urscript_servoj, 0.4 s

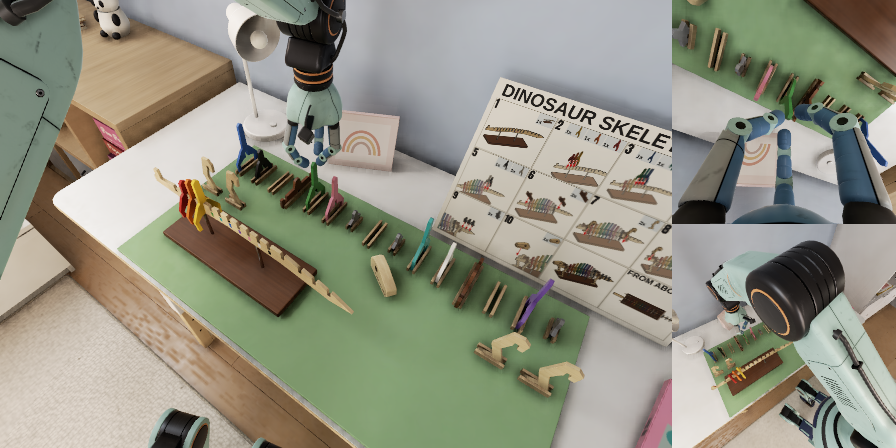R joints 7 38 77 2 54 -79, 565 -65 145, 0 1 -100, 32 95 0, 19, tips 0 -8 147, 19 11 147, -20 12 147. Torso joints 168. Base. Camera 69 -253 600, 60 18 -78, 29 -96 0
servoj([0.1137, 0.6547, 1.3518, 0.0323, 0.9488, -1.3753])
rq_move(220)
set_thumb([0.000, -0.008, 0.147])
set_index([0.019, 0.011, 0.147])
set_middle([-0.020, 0.012, 0.147])
set_torso([0.168])
set_base([0.000, 0.000, 0.0000])

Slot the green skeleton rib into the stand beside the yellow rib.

servoj([0.1125, 0.6595, 1.3554, 0.0302, 0.9359, -1.3728])
rq_move(221)
set_index([0.019, 0.012, 0.147])
set_base([0.000, 0.000, -0.0001])
